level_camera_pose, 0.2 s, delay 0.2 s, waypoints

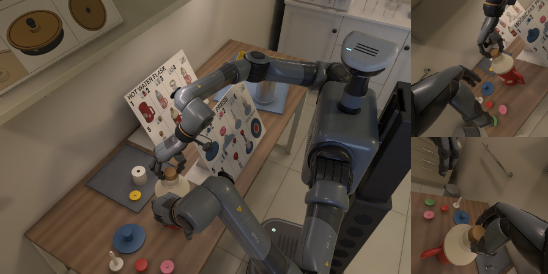R -110 796 636, 0 100 0, -95 0 -32, 38, tips 17 19 123, 26 73 125, 6 74 125, -13 40 66. L -77 748 434, 0 100 0, 69 0 -72, 85, tips 17 4 123, 28 -98 125, 6 -97 125, -13 -40 67. Base. Camera 1055, 0 71 71, 100 0 0
R472699409500600500405500468038t500500500i500500500m500500500r500500500 L481687358500600500569500428085t500500500i500500500m500500500r500500500 B500500500

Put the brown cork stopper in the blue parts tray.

R472695409500600500406500467018t502520495i499487497m500488497r500500498 L481687359500600500566500425085t500499500
